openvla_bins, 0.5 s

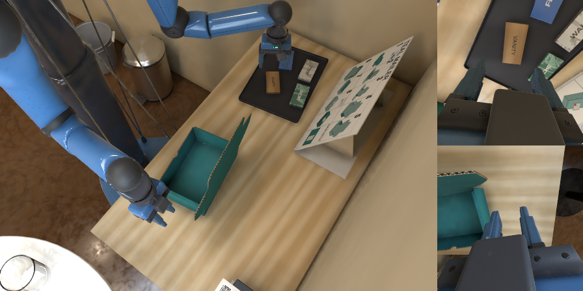R -143 185 948, 27 55 79, -45 80 -40, 32. L 194 -291 1263, 5 46 88, 99 6 -9, 76. Base. Camera 1912, -4 -47 -88

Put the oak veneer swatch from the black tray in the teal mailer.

128 128 128 128 128 128 87 136 123 131 127 121 118 206 128 128 128
